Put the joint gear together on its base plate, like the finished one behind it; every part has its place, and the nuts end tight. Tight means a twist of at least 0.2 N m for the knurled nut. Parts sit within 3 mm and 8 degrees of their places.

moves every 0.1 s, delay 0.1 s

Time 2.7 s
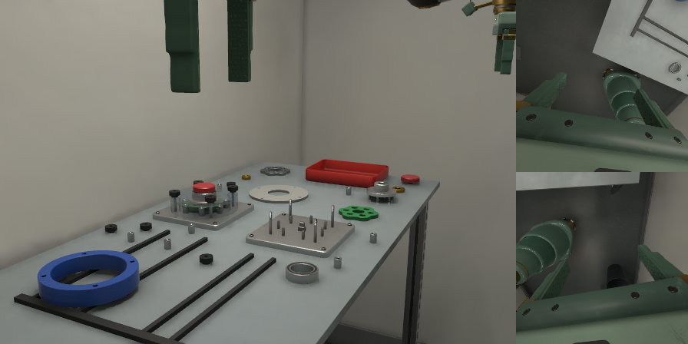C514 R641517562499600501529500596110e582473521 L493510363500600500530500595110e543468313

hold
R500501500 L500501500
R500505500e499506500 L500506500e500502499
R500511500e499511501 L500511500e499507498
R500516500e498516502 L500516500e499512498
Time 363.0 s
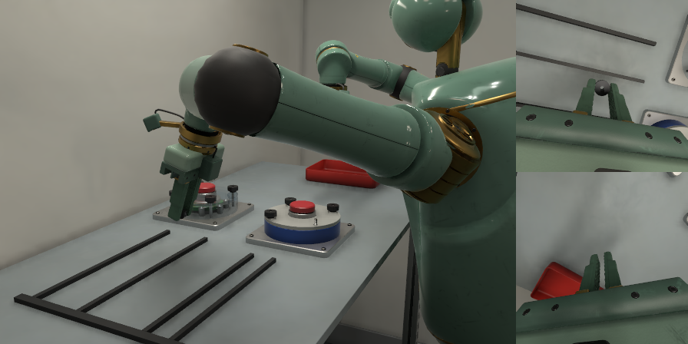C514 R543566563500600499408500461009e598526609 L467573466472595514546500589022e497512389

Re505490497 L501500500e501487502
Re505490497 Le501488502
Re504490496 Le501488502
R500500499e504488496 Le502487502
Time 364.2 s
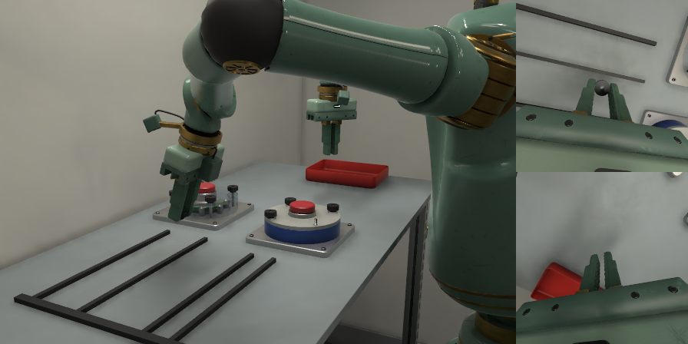C514 R544566563500600499408500461009e603512605 L468573466472595514546500589022e498496393

Re503489496 Le501489504
Re502489496 Le501489504
R501499500e502490496 Le502490504
Re502491496 Le502490504
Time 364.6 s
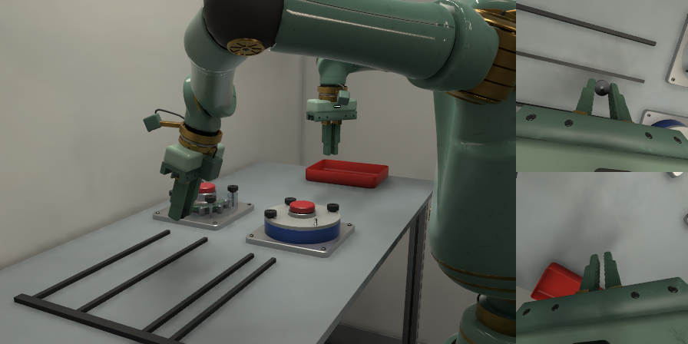C514 R544566563500600499408500461009e604507603 L468573467472595514546500589022e499491395

Re502492497 L500498500e501492503
Re501495498 Le501495501
R500498500
Re500498499 Le501497500
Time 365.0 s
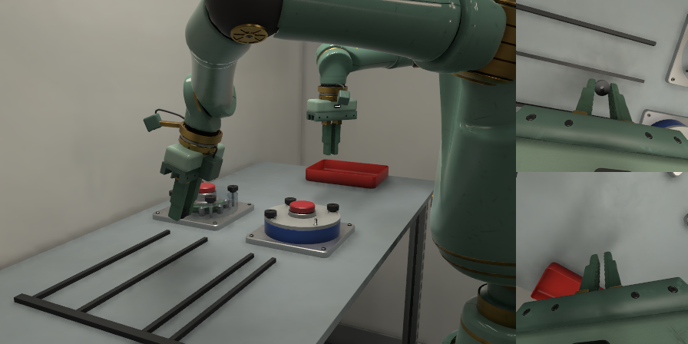C514 R544566563500600499408500461009e605505602 L467573467472595514546500589022e499489396

L501498499
hold
hold
hold
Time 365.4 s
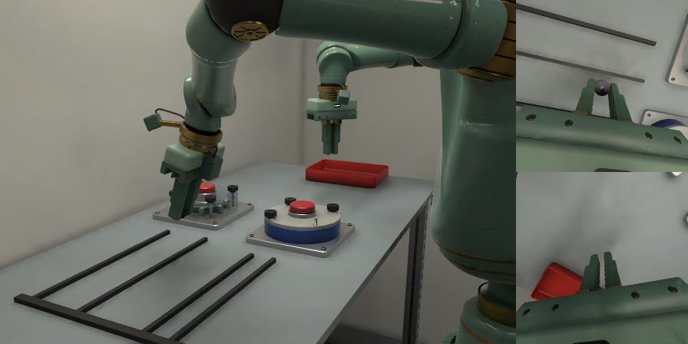C514 R544565563500600499408499461009e605504602 L468573466472595514546500589022e499488396

R501499500500500500540 L505499501500501500500
R501499499500500500540 L511499503500502500500e500505498
R501499499500500500534 L517499504500503500500
R500499500 L522500505500504500500e501506495
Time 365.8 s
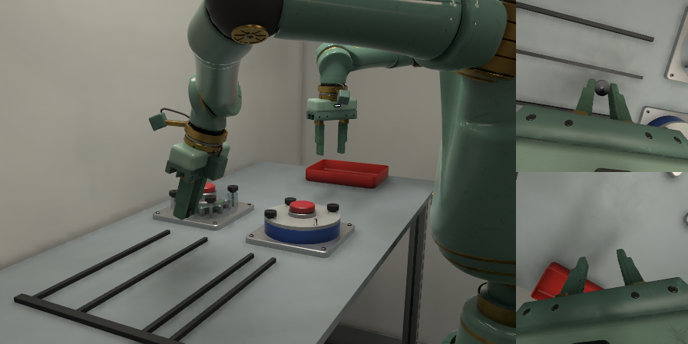C514 R544565563500600499408500461051e605505602 L472573468473595515548500588022e499490396

L528499507500506500500
L533499508501507500500
L535499509500507500500
L535499510500507500500
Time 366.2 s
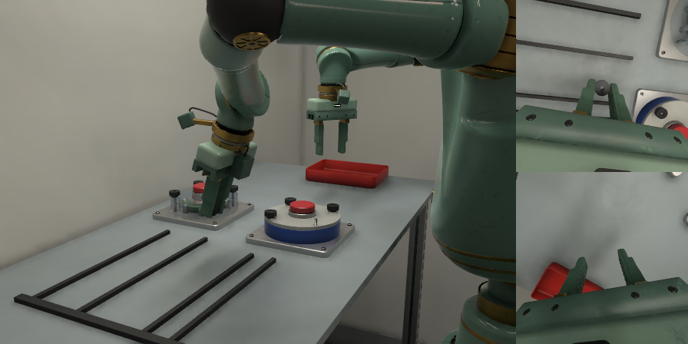C514 R544565563500600499408500461051e605504602 L485573471474595517556500583022e499491396

L534499510500507500500
L535500509500507499500
L535499509500507499500e497497514
L534499510500507500500
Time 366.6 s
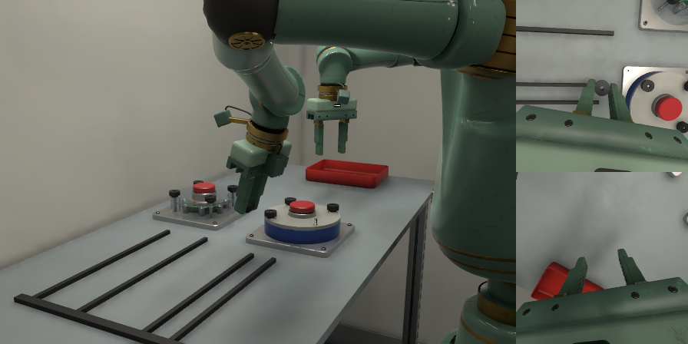C514 R544565563500600499408500461051e605504602 L499573475476595520564500577022e498490400

L535500510500508500500
L535501509500508500500
L535500509500507500500
L535499510500507499500
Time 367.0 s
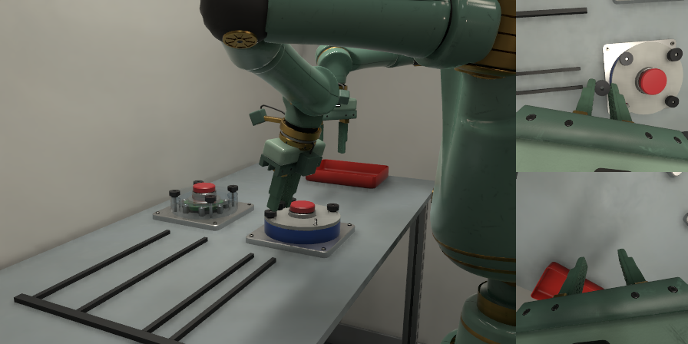C514 R544565563500600499408500461051e605504602 L514573479478595522572501569022e496490409

L534499510500507499500
L530501509500506500500
L522506506500504500500
L514510503500503500500
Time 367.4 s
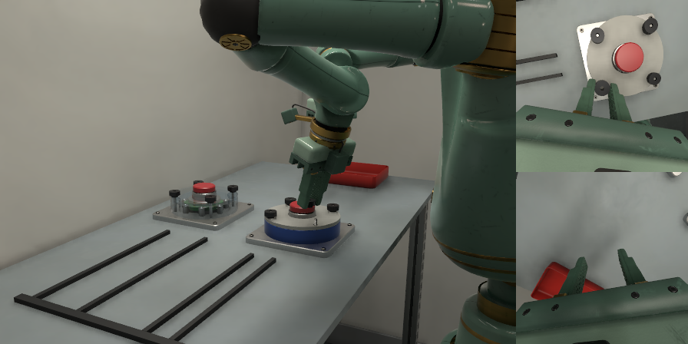C514 R544565563500600499408500461051e605504602 L526574483480595524578501563022e495492419

L507511501e499508507
L502510500
hold
hold
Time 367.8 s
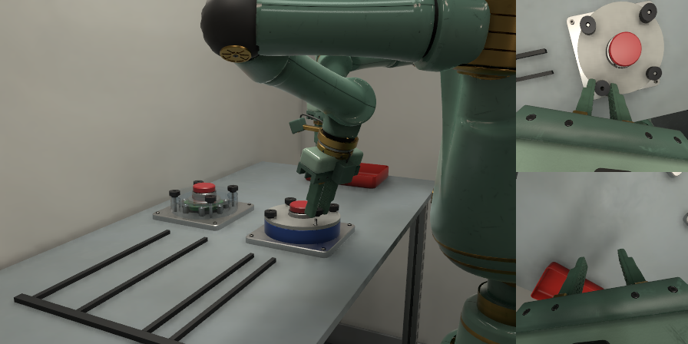C514 R544565563500600499408500461051e605504602 L528578484481595524579500562022e495495421

L500500499
hold
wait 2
L500500500
L500501500
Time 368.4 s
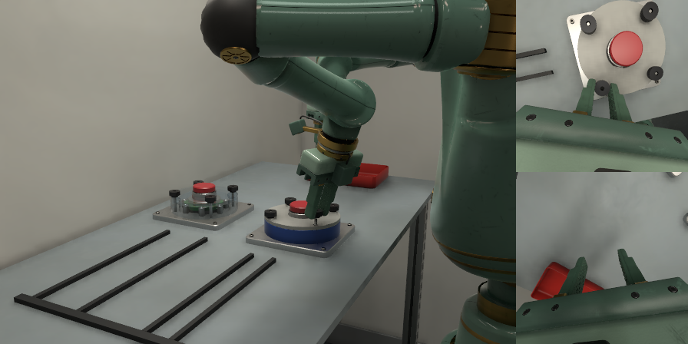C514 R544565563500600499408500461051e605504602 L528578483481595524579500562022e495495421

L500502499
L500503499
L500503499
L501503500
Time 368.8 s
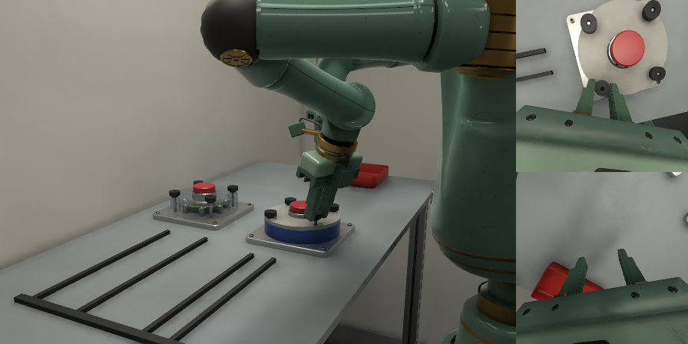C514 R544565563500600499408500461051e605504602 L528579483480595524579500562022e495496421

L501504500
L500504499
L500502499
hold
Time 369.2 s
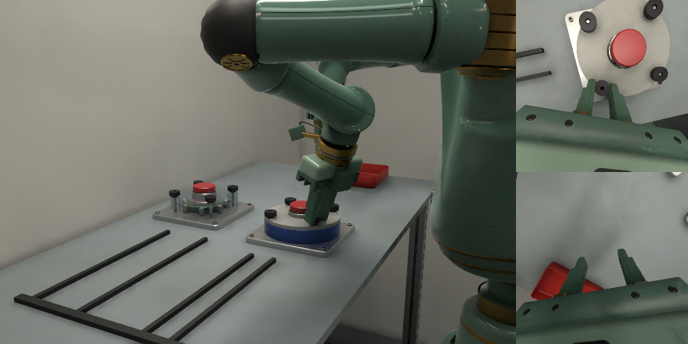C514 R544565563500600499408500461051e605504602 L528581484481595524579500561022e495498421

L500500499500500500500
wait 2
L500501499500500500515
L500501499500500500511
L500500499
